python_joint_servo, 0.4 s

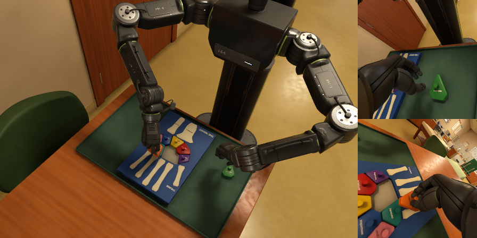R joints 97 36 -119 99 64 -33 43, 557 -82 82, 0 -1 -100, 80 61 0, 4, tips 13 30 104, 20 46 105, 5 47 105, -9 35 47, -18 35 43. L joints 83 46 -100 92 123 -72 -92, 447 158 74, 0 -1 -100, 61 79 0, 18, tips 13 -24 104, 20 -55 105, 5 -55 105, -8 -34 55, -18 -33 50. Torso joints 664. Base. Camera 1009 244 948, -55 -29 -78, -54 84 6
right.servo_j([1.699, 0.623, -2.077, 1.736, 1.122, -0.584, 0.759])
right.gripper.move(0.004)
right.move_thumb(0.013, 0.030, 0.104)
right.move_index(0.020, 0.046, 0.105)
right.move_middle(0.005, 0.047, 0.105)
right.move_ring(-0.009, 0.035, 0.047)
right.move_little(-0.018, 0.035, 0.043)
left.servo_j([1.445, 0.810, -1.743, 1.607, 2.145, -1.262, -1.610])
left.gripper.move(0.018)
left.move_thumb(0.013, -0.024, 0.104)
left.move_index(0.020, -0.055, 0.105)
left.move_middle(0.005, -0.055, 0.105)
left.move_ring(-0.008, -0.034, 0.055)
left.move_little(-0.018, -0.033, 0.050)
torso.move(0.664)
base.move(0.000, 0.000, 0.000)

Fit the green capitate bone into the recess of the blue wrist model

right.servo_j([1.625, 0.519, -2.042, 1.757, 1.008, -0.602, 0.852])
right.gripper.move(0.000)
right.move_thumb(0.013, 0.040, 0.100)
right.move_index(0.019, 0.041, 0.103)
right.move_middle(0.005, 0.042, 0.103)
right.move_little(-0.018, 0.034, 0.043)
left.servo_j([1.444, 0.835, -1.797, 1.576, 2.156, -1.276, -1.710])
left.move_thumb(0.013, -0.023, 0.104)
left.move_little(-0.017, -0.033, 0.050)
torso.move(0.668)
